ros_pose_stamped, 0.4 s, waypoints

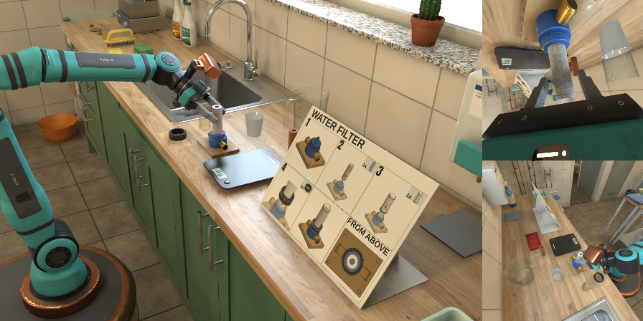R 608 -141 118, 48 -67 -57, 81 58 0, 58. Base. Camera -83 -1381 771, 46 73 -50, 85 -53 0
pose: {position: {x: 0.6078, y: -0.1411, z: 0.1178}, orientation: {x: 0.406, y: 0.788, z: -0.212, w: 0.411}}
gripper: {position: 0.0577}
base: {forward: 0.0000, left: 0.0000, turn_left: 0.000}

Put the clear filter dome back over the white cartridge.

pose: {position: {x: 0.5837, y: -0.1046, z: 0.1387}, orientation: {x: 0.406, y: 0.788, z: -0.212, w: 0.411}}
gripper: {position: 0.0607}
base: {forward: 0.0000, left: -0.0001, turn_left: 0.000}
